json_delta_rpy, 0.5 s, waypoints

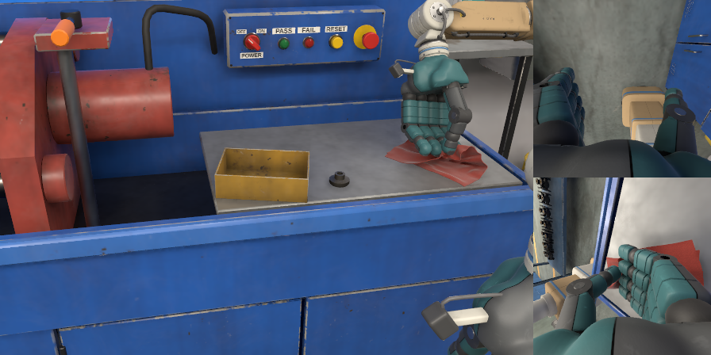R 417 -370 55, 5 58 -81, 26 -80 -55, 0, tips 0 -15 179, 43 4 183, 14 4 183, -14 4 183, -43 4 183. L 660 241 47, 0 0 -100, 0 -100 0, 156, tips 0 97 180, 43 -93 183, 14 -93 183, -14 -93 183, -43 -93 183. Camera 968 536 495, -18 -87 -46, -98 20 1

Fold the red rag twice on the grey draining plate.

{"right": {"position": {"x": 0.3, "y": 5.1, "z": -16.7}, "rotation": {"roll": -3.5, "pitch": 8.8, "yaw": 2.7}, "thumb": {"thumb_x": 0.0, "thumb_y": 18.3, "thumb_z": -8.5}, "index": {"index_x": 0.0, "index_y": -8.0, "index_z": -3.8}, "middle": {"middle_x": 0.0, "middle_y": -8.0, "middle_z": -3.8}, "ring": {"ring_x": 0.0, "ring_y": -8.1, "ring_z": -3.8}, "little": {"little_x": 0.0, "little_y": -8.0, "little_z": -3.8}}, "left": {"position": {"x": 0.4, "y": 0.1, "z": -0.3}}}
